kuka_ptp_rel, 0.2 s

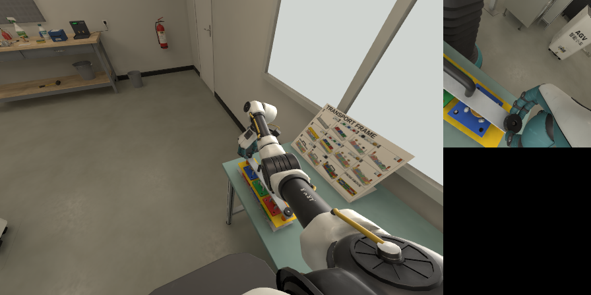R joints 51 20 46 37 -105 -101, 538 -369 949, 0 -20 -98, -5 98 -20, 25, tips 15 27 124, 24 66 125, 6 67 125, -10 41 62, -21 40 56. Torso joints 453. Base. Head -22 45. Camera 69 -35 1558, 65 -26 -71, -37 -93 0

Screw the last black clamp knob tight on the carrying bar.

PTP_REL {A1 -6.75, A2 1.73, A3 11.46, A4 2.52, A5 5.19, A6 21.99}
GRIP(9.4)
SET_thumb({thumb_x 0.9, thumb_y 1.3, thumb_z -0.1})
SET_index({index_x -0.6, index_y -1.1, index_z 0.0})
SET_middle({middle_x 0.2, middle_y -1.0, middle_z 0.0})
SET_little({little_x -0.4, little_y -0.2, little_z -1.6})
